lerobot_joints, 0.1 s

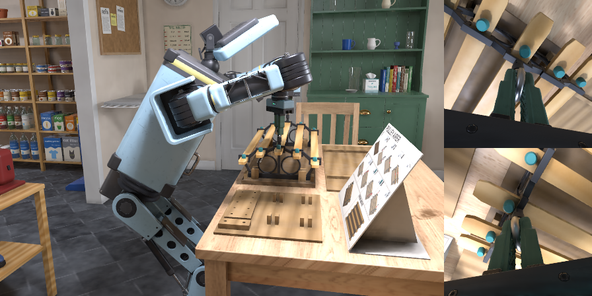R joints 141 14 -95 111 -72 83 65, 389 2 959, 0 0 -100, -49 87 0, 8. L joints 126 73 -82 80 89 -103 -74, 502 551 958, 0 0 -100, 99 14 0, 8. Torso joints 353. Base. Camera 199 -1473 1250, -2 97 -23, 100 1 -2
{"right_j1.pos": 140.7, "right_j2.pos": 14.4, "right_j3.pos": -95.2, "right_j4.pos": 110.8, "right_j5.pos": -72.0, "right_j6.pos": 83.1, "right_j7.pos": 65.0, "right_grip.pos": 7, "left_j1.pos": 125.6, "left_j2.pos": 72.5, "left_j3.pos": -81.8, "left_j4.pos": 80.1, "left_j5.pos": 89.2, "left_j6.pos": -102.7, "left_j7.pos": -74.5, "left_grip.pos": 7, "t1.pos": 352.8, "forward.pos": 0.0, "left.pos": 0.0, "turn_left.pos": 0.0}

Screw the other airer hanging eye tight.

{"right_j1.pos": 142.5, "right_j2.pos": 14.3, "right_j3.pos": -97.8, "right_j4.pos": 110.7, "right_j5.pos": -70.9, "right_j6.pos": 80.6, "right_j7.pos": 89.6, "right_grip.pos": 0, "left_j1.pos": 125.4, "left_j2.pos": 72.7, "left_j3.pos": -82.5, "left_j4.pos": 80.3, "left_j5.pos": 89.4, "left_j6.pos": -101.9, "left_j7.pos": -102.4, "left_grip.pos": 0, "t1.pos": 355.5, "forward.pos": 0.1, "left.pos": -0.1, "turn_left.pos": 0.0}
